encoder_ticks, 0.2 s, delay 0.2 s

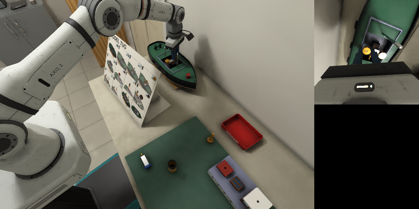R joints -12 70 49 0 61 -96, 774 159 106, 0 0 -100, -95 -31 0, 24. Torso joints 604. Base. Camera 307 -386 675, 28 50 -82, 79 -60 -10
1906,2844,2605,2049,2742,959,24,604,0,0,2048

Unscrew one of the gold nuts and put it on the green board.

1907,2844,2606,2050,2742,435,14,604,0,0,2048
